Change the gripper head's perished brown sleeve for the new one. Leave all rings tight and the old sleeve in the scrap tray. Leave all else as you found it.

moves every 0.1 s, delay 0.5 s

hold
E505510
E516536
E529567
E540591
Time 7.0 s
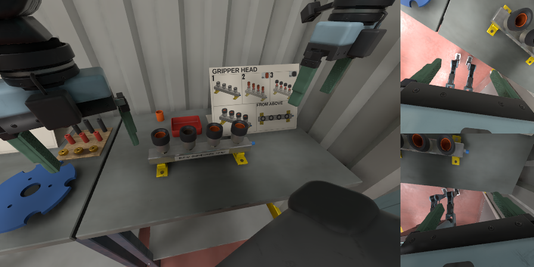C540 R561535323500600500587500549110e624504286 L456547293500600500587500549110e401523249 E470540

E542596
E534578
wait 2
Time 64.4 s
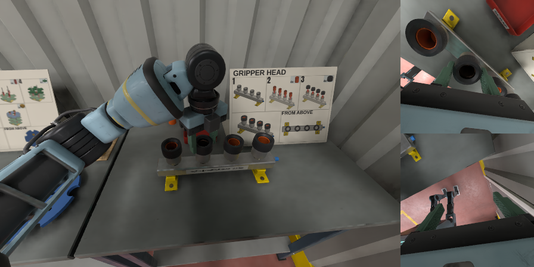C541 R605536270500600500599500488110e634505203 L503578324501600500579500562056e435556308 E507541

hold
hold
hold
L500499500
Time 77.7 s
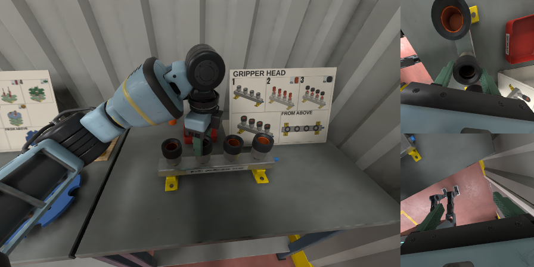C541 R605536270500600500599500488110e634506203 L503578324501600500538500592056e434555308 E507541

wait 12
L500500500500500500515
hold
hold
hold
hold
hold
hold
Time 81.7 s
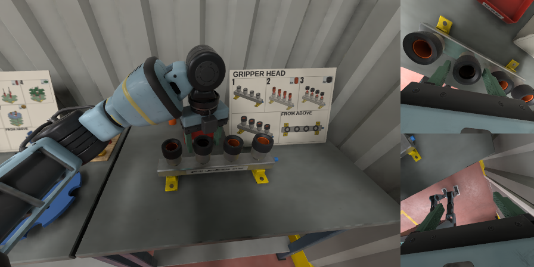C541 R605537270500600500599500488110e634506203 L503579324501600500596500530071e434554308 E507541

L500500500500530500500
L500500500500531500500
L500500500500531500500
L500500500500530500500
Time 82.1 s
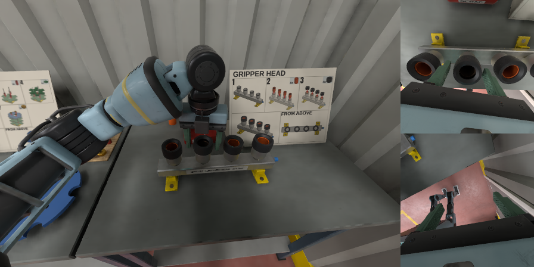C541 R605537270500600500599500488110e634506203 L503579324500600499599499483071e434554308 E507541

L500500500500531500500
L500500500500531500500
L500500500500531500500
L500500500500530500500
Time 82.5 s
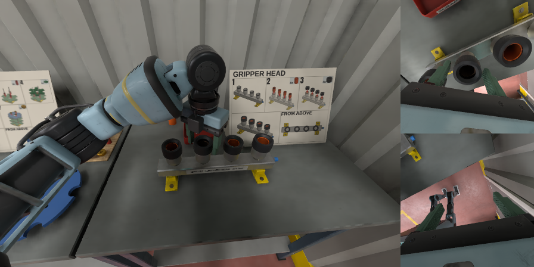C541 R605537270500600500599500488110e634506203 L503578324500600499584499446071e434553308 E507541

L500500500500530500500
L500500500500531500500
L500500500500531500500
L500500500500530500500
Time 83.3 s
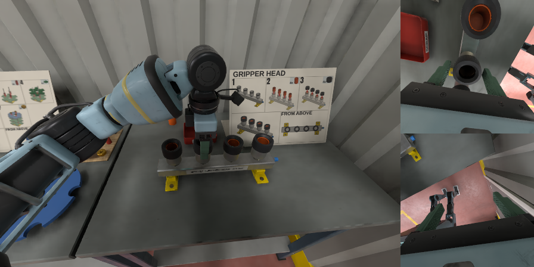C541 R605537270500600500599500488110e634506203 L503579324499600499501499400071e433552308 E507541

hold
hold
hold
hold
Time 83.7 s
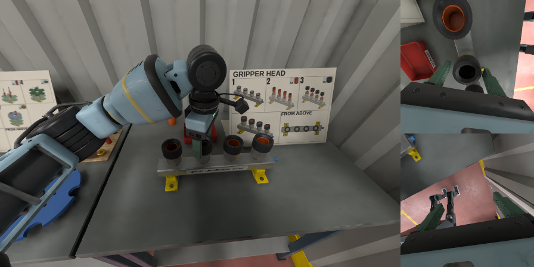C541 R605537270500600500599500488110e634506203 L503578324499600499464499407071e433552308 E507541

hold
L501500500500500500492
hold
L500500500500500500492
L499500500500500500492
L500500500500500500492
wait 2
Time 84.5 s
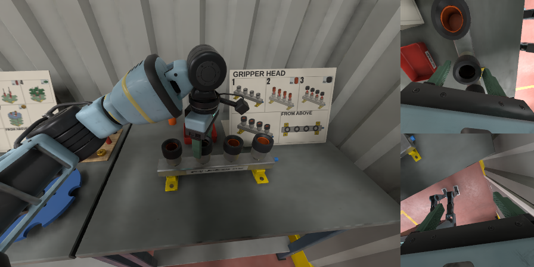C541 R605537270500600500599500488110e634506203 L503578324499600500462499408071e434552308 E507541

L500500500500500500492
hold
hold
hold
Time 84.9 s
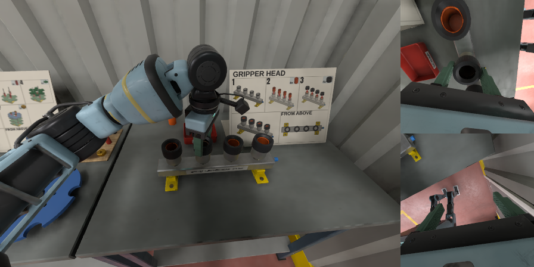C541 R605537270500600500599500488110e634506203 L503578324499600500462499408056e433552308 E507541

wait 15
L500500500500492500500
L500500500500477500500
L500500501500465500500
L500500501500461500500
L500500501500461500500
L499500500500460501500
L499500500500460501500
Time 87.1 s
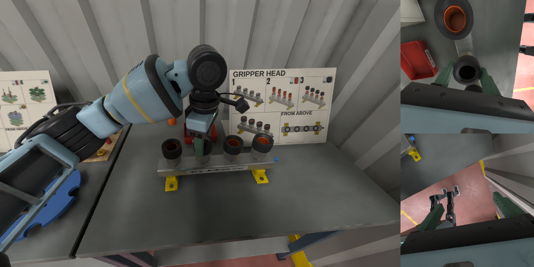C541 R605537270500600500599500488110e634506203 L503578324499600499471499404056e434552308 E507541

L499500500500461500500
L500500500500461500500
L500500500500461501500
L500500500500460500500
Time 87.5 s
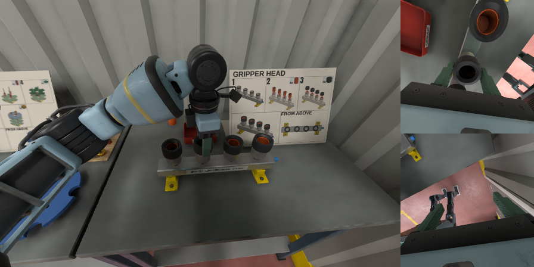C541 R605537270500600500599500488110e634506203 L503578324500600499528499404056e434553308 E507541

L500500500500460500500
L500500500500461501500
L500500500500461500500
L500500500500460500500
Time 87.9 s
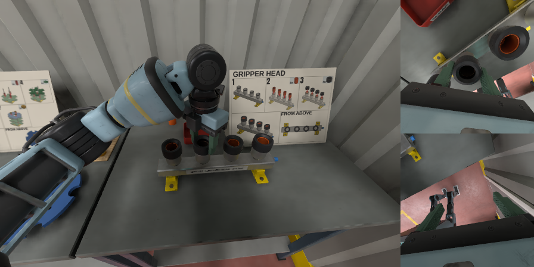C541 R605537270500600500599500488110e634506203 L503578324500600499577499436056e435555308 E507541

L500500500500460501500
L500500500500461501500
L500500500500461500500
L500500500500460500500
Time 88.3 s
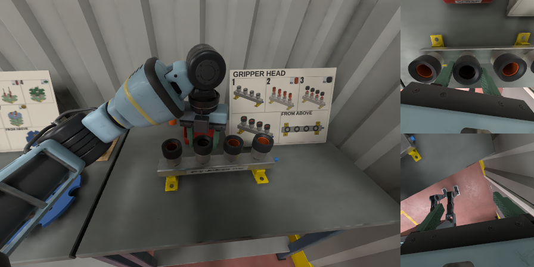C541 R605537270500600500599500488110e634506203 L503578324501600499600499491056e435556308 E507541

L500500500500461501500
L500500500500461500500
L500500500500468500500
L500500500500484500500
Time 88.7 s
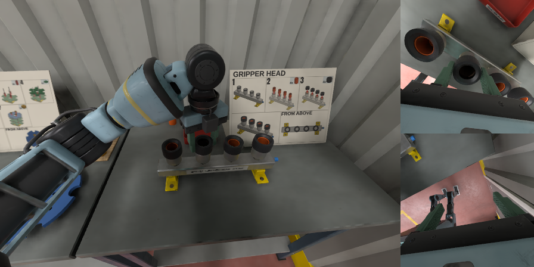C541 R605537270500600500599500488110e634506203 L503578324501600499587499549056e435556308 E507541

L500501500500496500500
hold
hold
L500500500
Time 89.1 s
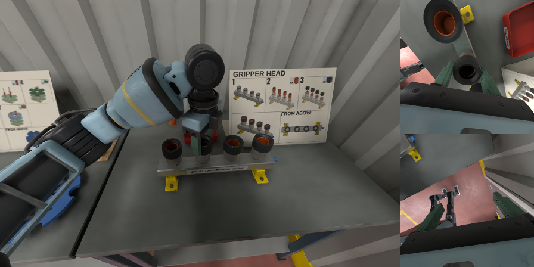C541 R605537270500600500599500488110e634506203 L503578324501600500546499589056e435556308 E507541

hold
L500499500e498495500
hold
L500500500
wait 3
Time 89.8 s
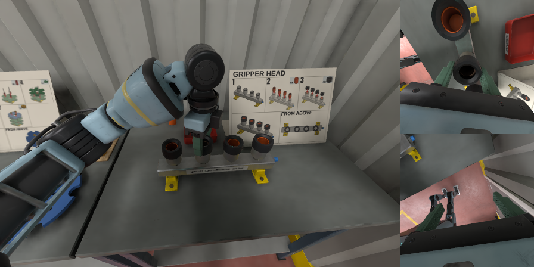C541 R605537270500600500599500488110e634506203 L503578324501600500539499592056e435556308 E507541

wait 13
L500500500500500500515
hold
hold
hold
hold
hold
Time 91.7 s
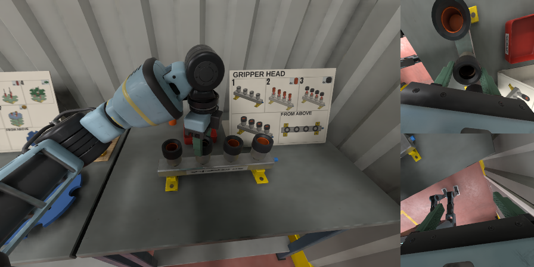C541 R605537271500600500599500488110e634506203 L503578325501600500539499592056e434556308 E507541

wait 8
L500500500500506500500
L500500500500518500500
L500500500500527500500
L500500500500530500500
L500500500500531500500
L500500500500531500500
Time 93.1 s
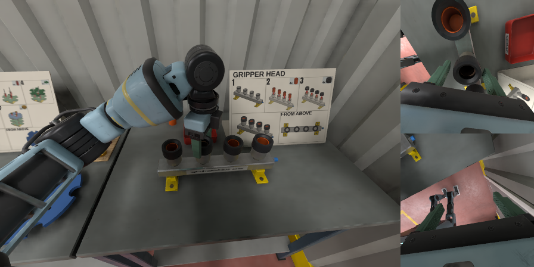C541 R605537271500600500599500488110e634506203 L503578325501600500539499592071e434556308 E507541

L500500500500530500500
L500500500500530500500
L500500500500531500500
L500500499500531500500
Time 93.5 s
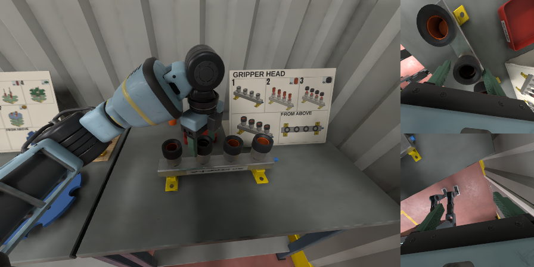C541 R605537271500600500599500488110e634506203 L503578324501600500568499573071e434555308 E507541

L500500499500530500500
L500500500500530500500
L500500500500531500500
L500500500500531500500
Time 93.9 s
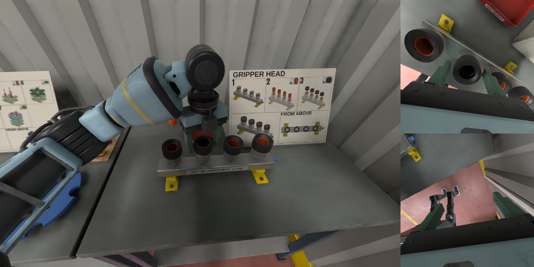C541 R605537271500600500599500488110e634506203 L503578324501600500592499540071e434555308 E507541

L500500500500530500500
L500500500500530500500
L500500501500530500500
L500500501500531500500
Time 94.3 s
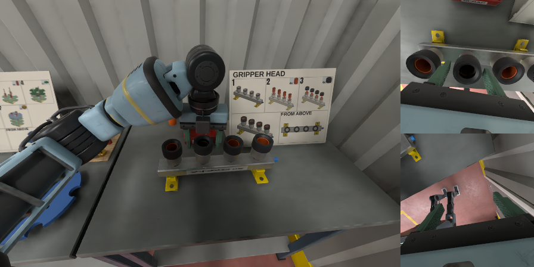C541 R605537271500600500599500488110e634506203 L503578324501600499599499489071e434554308 E507541

L500500500500531500500
L500500500500530500500
L500500500500530500500
L500500500500530500500
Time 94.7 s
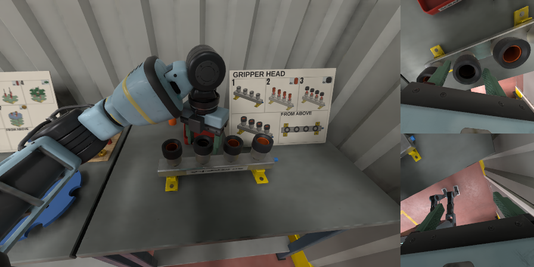C541 R605537271500600500599500488110e634506203 L503578324500600499584499446071e434554308 E507541

L500500500500531500500
L500500500500531500500
L500500500500531500500
L500500500500530500500
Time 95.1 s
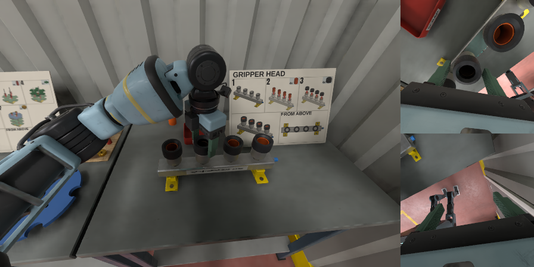C541 R605537271500600500599500488110e634506203 L503578324500600499555499417071e434553308 E507541

L500500500500530500500
L500500500500525500500
L500500500500513500500
hold
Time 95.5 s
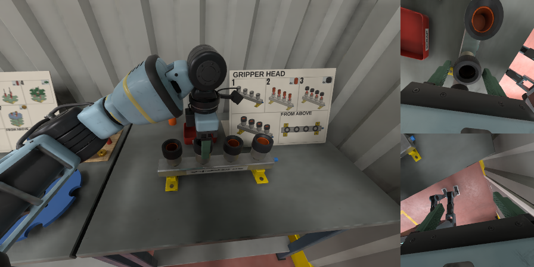C541 R605537271500600500599500488110e634506203 L503578324499600499506499400071e434552308 E507541

hold
hold
hold
hold
